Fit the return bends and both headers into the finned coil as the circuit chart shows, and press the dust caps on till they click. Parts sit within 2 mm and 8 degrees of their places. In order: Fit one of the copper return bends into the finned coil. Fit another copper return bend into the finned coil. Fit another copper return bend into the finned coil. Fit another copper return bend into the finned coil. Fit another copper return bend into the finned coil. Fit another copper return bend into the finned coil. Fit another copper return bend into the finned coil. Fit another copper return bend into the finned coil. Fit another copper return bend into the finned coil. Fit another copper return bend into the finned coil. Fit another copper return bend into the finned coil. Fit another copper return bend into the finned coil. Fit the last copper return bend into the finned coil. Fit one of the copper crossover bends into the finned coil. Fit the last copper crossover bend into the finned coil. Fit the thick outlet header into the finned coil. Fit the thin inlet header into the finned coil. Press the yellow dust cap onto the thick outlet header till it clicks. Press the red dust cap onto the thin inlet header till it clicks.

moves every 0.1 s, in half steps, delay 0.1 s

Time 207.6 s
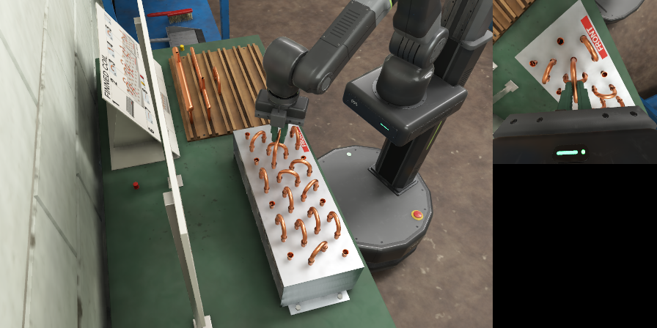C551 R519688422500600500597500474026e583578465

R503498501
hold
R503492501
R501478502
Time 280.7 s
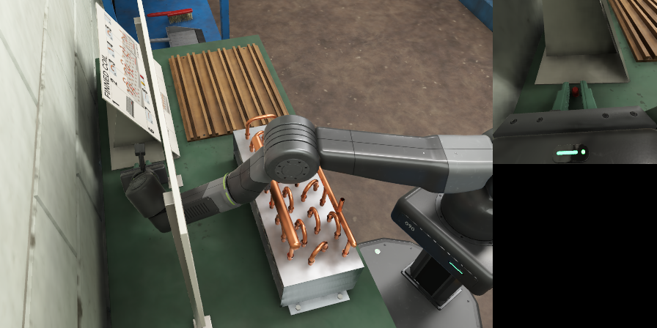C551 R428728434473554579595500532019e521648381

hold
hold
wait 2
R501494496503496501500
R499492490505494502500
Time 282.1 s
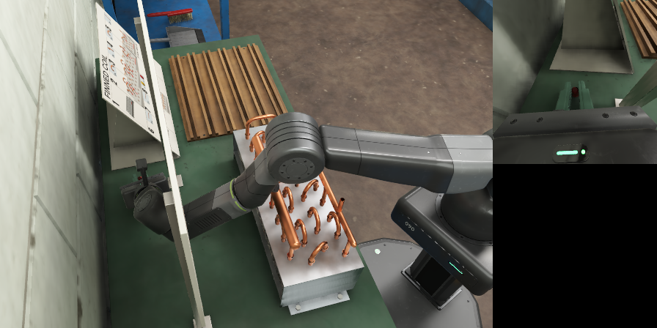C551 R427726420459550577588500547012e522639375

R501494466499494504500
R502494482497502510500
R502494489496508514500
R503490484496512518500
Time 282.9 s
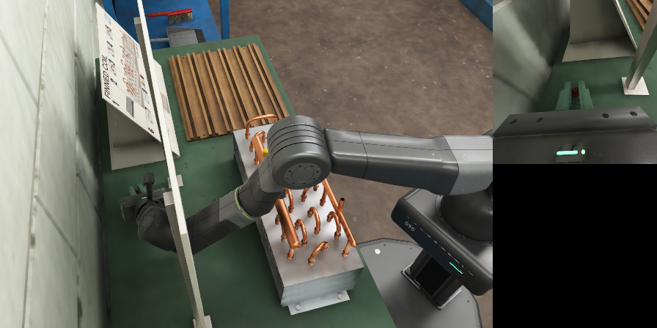C551 R427724410455546577589518542012e522638370

R507494483493512522500
R507494483493512522500
R509496484493512522500
R510498486492514520500
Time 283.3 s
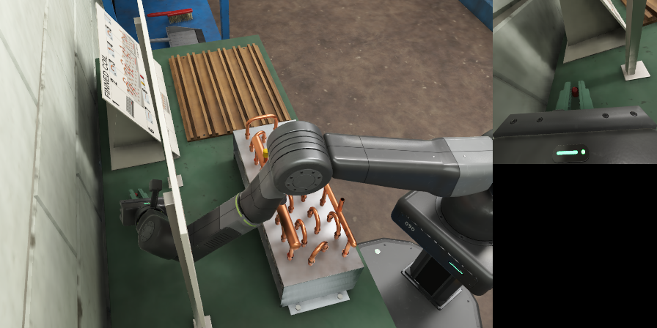C551 R428723407455542579588534532012e523639367

R512498487490514520500
R512498487490514519500
R515498488491514518500
R516498492493516517500
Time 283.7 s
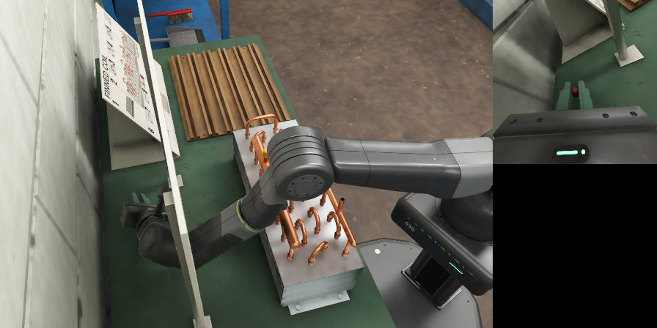C551 R430723404457541580585549521012e523639365

R519500493493516515500
R521498495495516515500
R526496495495518515500
R531496498495520515500
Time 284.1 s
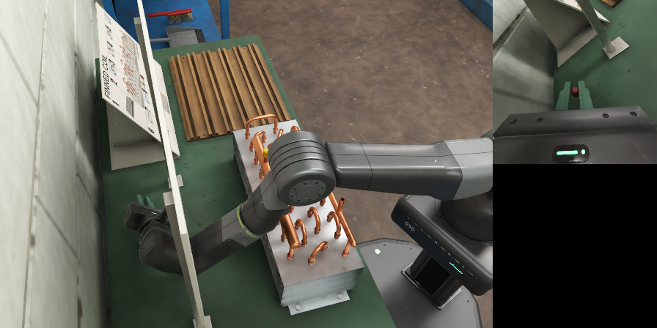C551 R434724402462540583579560507012e523639362

R536496500496522512500
R544496504497524510500
R551496505498526507500
R557494505502528506500
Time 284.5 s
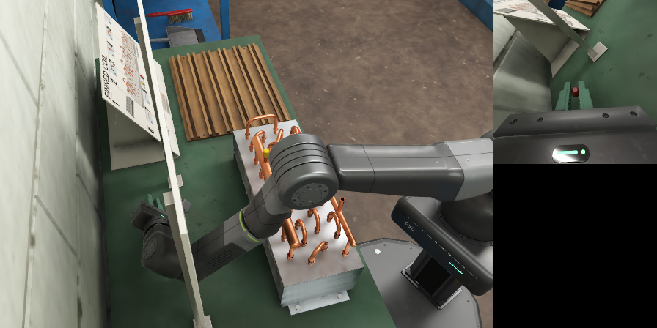C551 R442723403473540588574567492012e524638360

R563494505503528501500
R568496506503528497500
R570496507502528495500
R568496506504528492500
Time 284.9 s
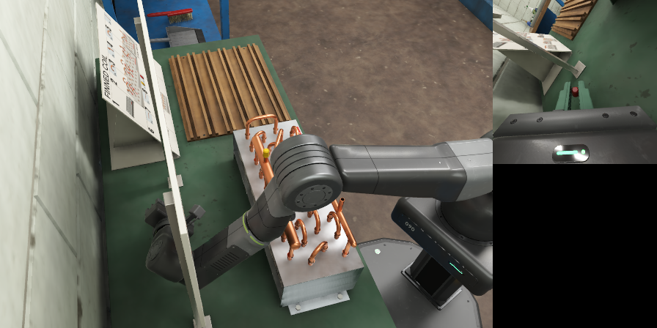C551 R453723404489539592571568480012e524636358

R556496503504522492500
R540498501502514495500
R523498498501508497500
hold
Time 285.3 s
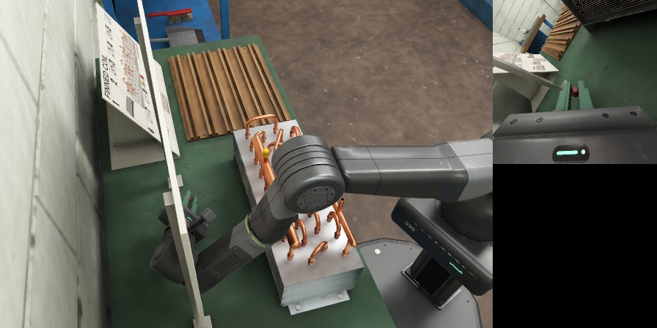C551 R465722404506537593570565470012e525635357

hold
hold
R517498500499504498500
R536498500501510496500
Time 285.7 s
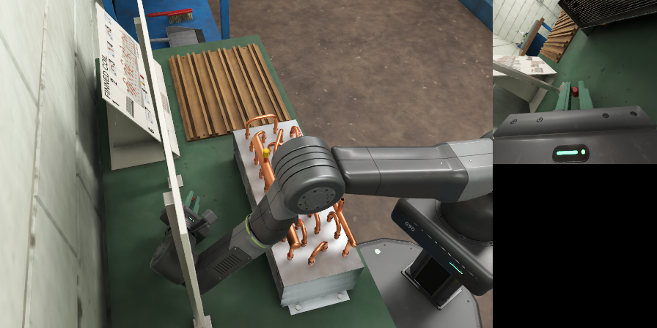C551 R466723404507537593570565469012e525636356

R556498497501516491500
R571498496500522489500
R576498492500524489500
R576498488501524491500
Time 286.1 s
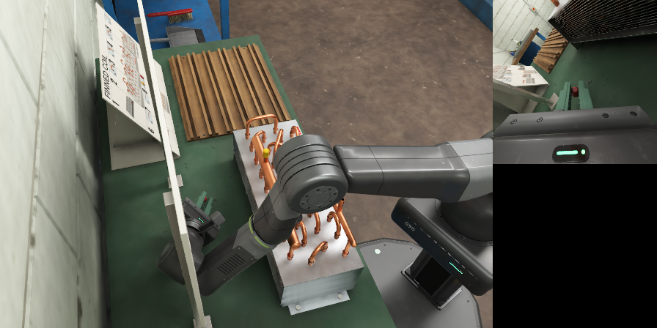C551 R476723404519536592570561462012e526633355

R574498480499522496500
R569500473498518501500
R555502470498512505500
R540502469500504511500
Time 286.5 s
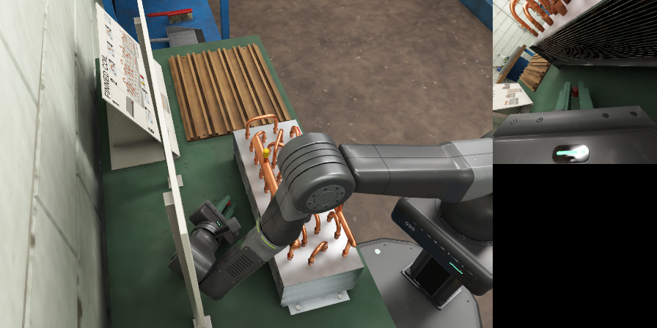C551 R491723400533535587565559452012e527629353

R527502474498498513500
R517502475498496513500
R510500480496494514500
R509500482496492514500
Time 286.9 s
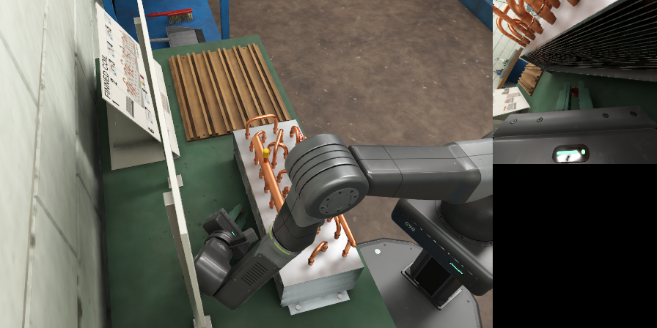C551 R498724394529540587559564451012e531624347

R507498483494490513500
R505498483493490511500
R502498482493488509500
R500498481490486508500
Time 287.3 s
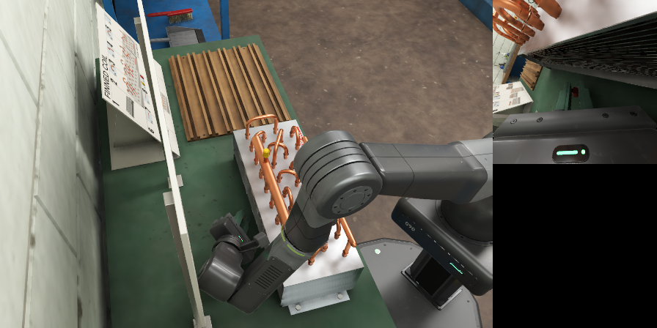C551 R498724390519545587557567453012e534618344

R496494478489484504500
R493490475490482501500
R488488472490480497500
R486482473491478493500
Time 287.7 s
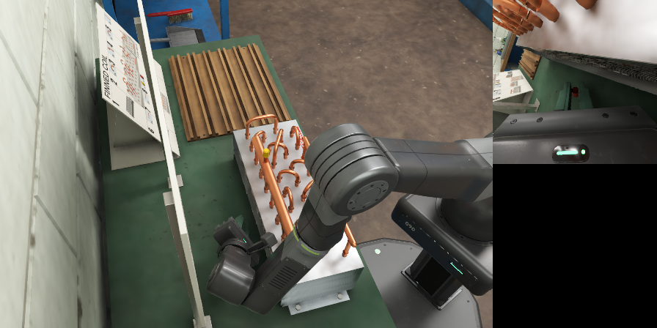C551 R497723386508551585560566455012e536613342

R484474474493476492500
R486468471495476491500
R487460469497476491500
R489450468500474487500
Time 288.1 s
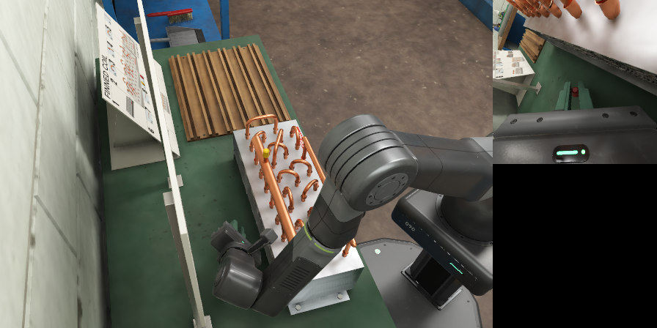C551 R493717379496556583573558464012e542605340

R499430466501474485500
R511412464503476484500
R525402468505480485500
R536404475507484485500
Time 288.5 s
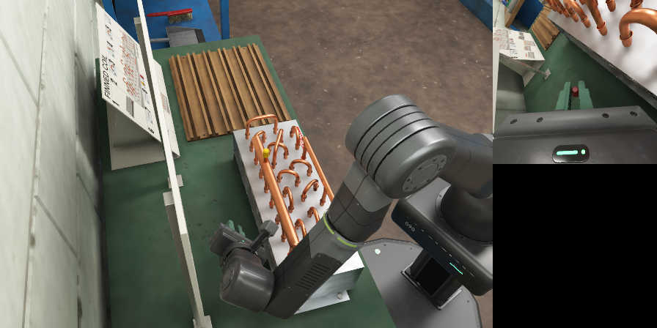C551 R493704372487556582583551477012e549595339

R543412483507490485500
R551420488507494485500
R564424494507496483500
R575426497506498481500
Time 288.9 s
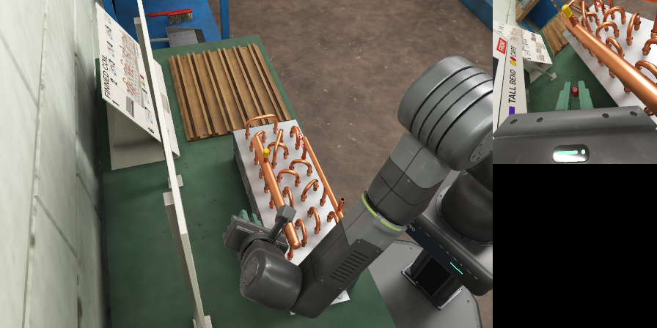C551 R503683367486554583591541489012e565578339

R588434503505502477500
R598446508501504474500
R606456511501506472500
R611464514500506470500
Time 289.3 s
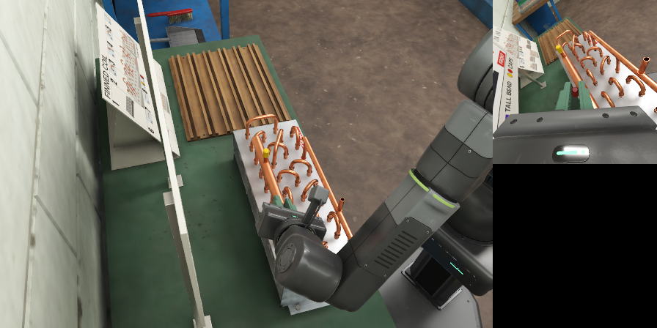C551 R522670368496554584596525489012e579567343

R607470513498506471500
R596476515497508473500
R575482514497506480500
R552490509499504485500
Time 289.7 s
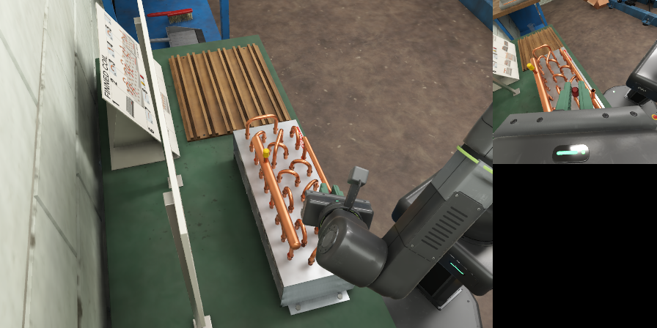C551 R544664371510554583599505485012e590560347

R527494505499502492500
R509498501
hold
hold
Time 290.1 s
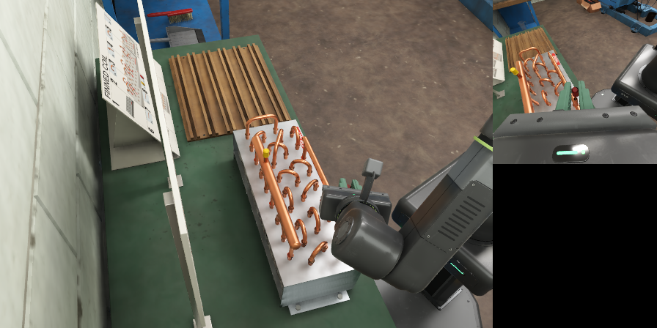C551 R548663372513554583599500484012e591559348

hold
R501500502
R501502502
hold
R501500502
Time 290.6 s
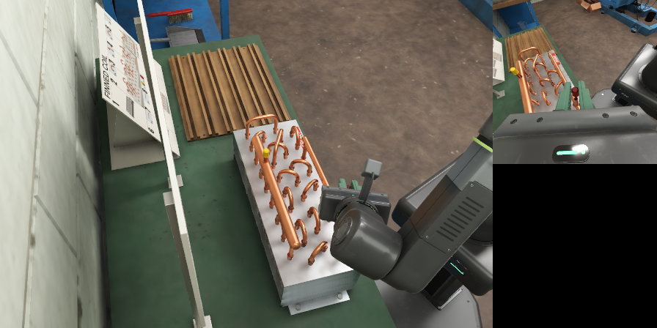C551 R548663372513554583599500484012e591559348

hold
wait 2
R501504502
R501508502
R503510501
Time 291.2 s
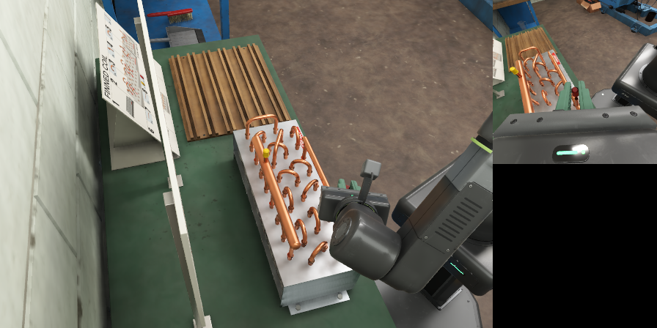C551 R548664372513554583599500484012e591559347

R502510499
R500510500
R500510500
R501512502
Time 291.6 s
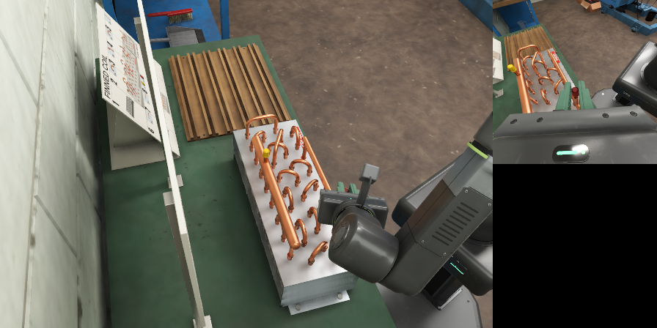C551 R548667372513554583599500484012e589561346

R503512501
R503510501
R503508501
R501508502
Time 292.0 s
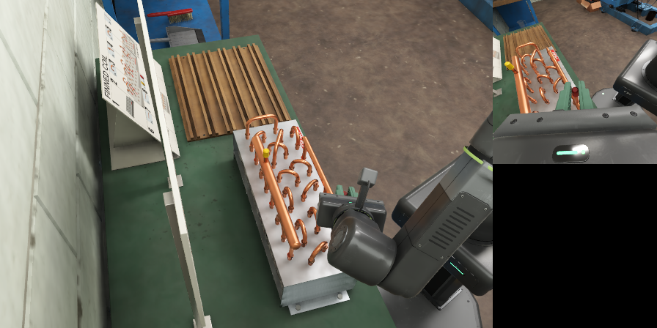C551 R548669372513554583599500484012e588562345

R501508502
R502508499
R503510501
R503510501
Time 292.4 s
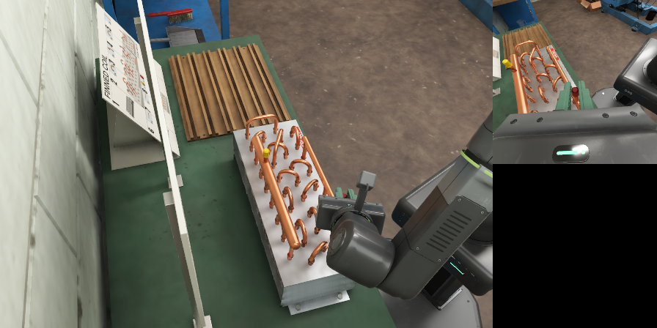C551 R548671372513554583599500484012e586563344

R501508502
R501508502
R503510501
R503510501
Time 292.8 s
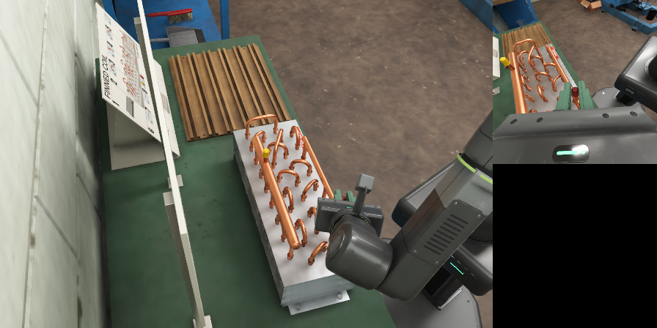C551 R548673372513554583599500484012e585564343

R503512501
R501512502
R501500502498500501500
hold
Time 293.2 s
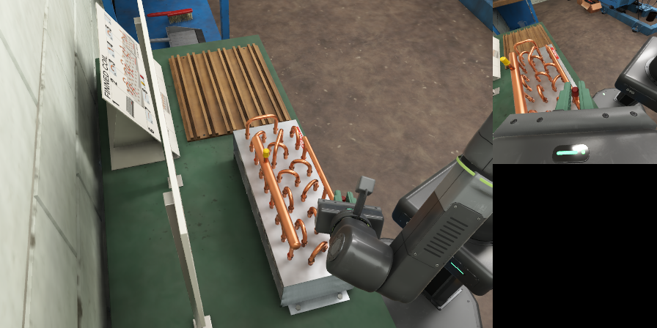C551 R548673372513553584599501484012e584564342

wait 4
R503498501500500500518
hold
hold
hold
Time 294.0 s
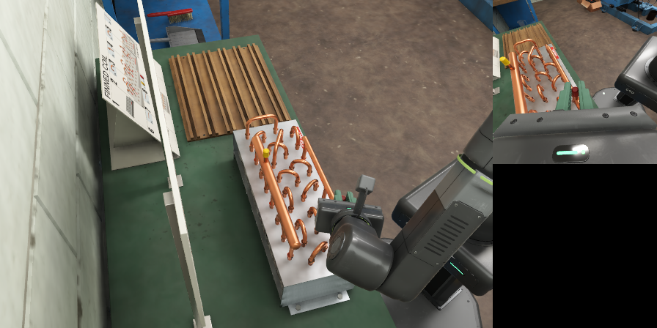C551 R548673372513554583599501484015e585564343

hold
hold
R501494502
R500478500
R501458496
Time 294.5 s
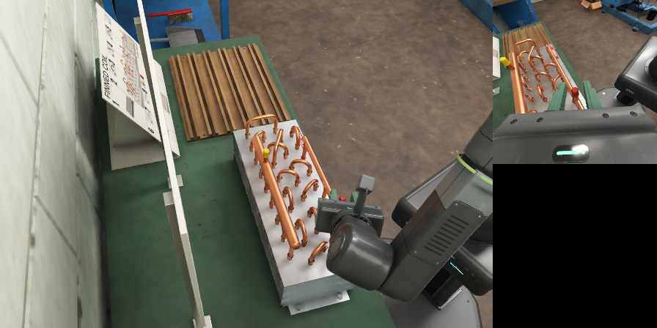C551 R548672372513554583599501484030e585564343

R500432487
R498414477
R496408470
R494416466499502498500
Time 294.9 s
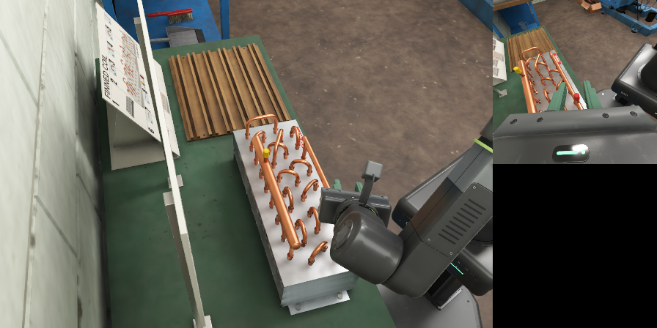C551 R547657368513554583599501484030e595557350

R494436472
R496458482
R499480492
hold
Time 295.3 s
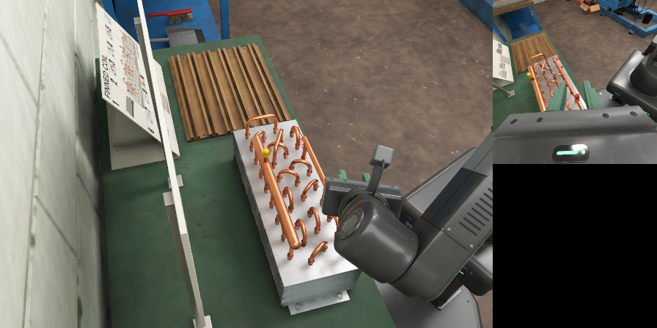C551 R546645363514554583599500484030e599555351

hold
hold
hold
hold
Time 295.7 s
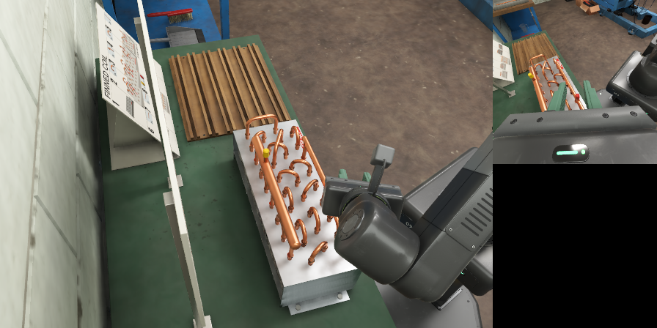C551 R546644362514554583599500484030e599555351

hold
hold
hold
hold
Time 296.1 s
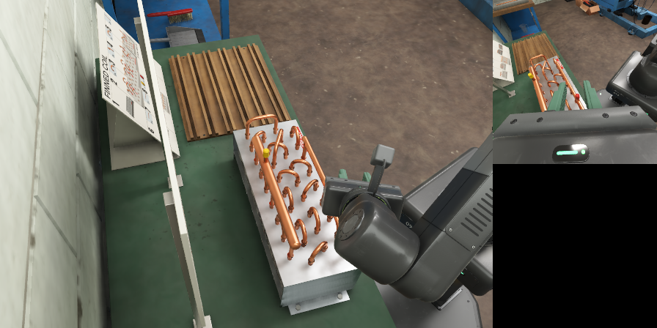C551 R546644362514554583599500484030e599555351

done
